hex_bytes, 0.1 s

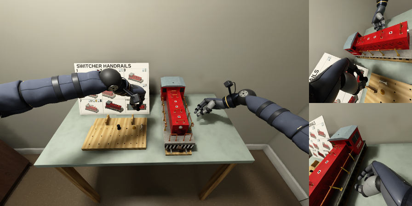R 228 486 485, -74 59 -31, -17 29 94, 4, tips 15 32 125, 16 60 125, 6 43 74, -10 40 66, -21 39 59. L -79 410 454, -9 99 10, -66 2 -75, 3, tips 15 -33 124, 16 -59 125, 7 -44 66, -10 -42 59, -21 -40 53. Base. Camera 1374, 0 65 76, 100 0 0

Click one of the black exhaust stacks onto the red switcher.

800800800800800800F4580080080080080080080080080080080080080080080087175878A800800800FF8800800800800800800800800800800800800800800800800800800
